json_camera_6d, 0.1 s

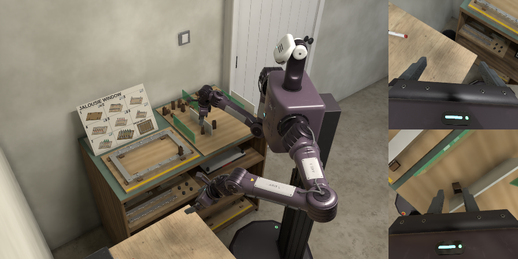R 39 -53 2136, -11 73 67, -6 -68 73, 38. L 1 292 1482, -56 42 72, 45 -57 68, 110. Base. Camera 1425, -2 -78 -63
{"right": {"position": [0.039, -0.053, 2.136], "rotation": [-0.992, -0.045, -0.120, -0.057, -0.682, 0.729], "gripper": 0.038}, "left": {"position": [0.001, 0.292, 1.482], "rotation": [-0.695, -0.708, -0.127, 0.455, -0.570, 0.685], "gripper": 0.110}, "base": [0.000, 0.000, 0.000]}

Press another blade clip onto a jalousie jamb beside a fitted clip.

{"right": {"position": [0.048, -0.060, 2.146], "rotation": [-0.992, 0.079, -0.102, -0.129, -0.633, 0.763], "gripper": 0.038}, "left": {"position": [0.001, 0.291, 1.483], "rotation": [-0.695, -0.708, -0.127, 0.455, -0.569, 0.685], "gripper": 0.110}, "base": [0.000, 0.000, 0.000]}
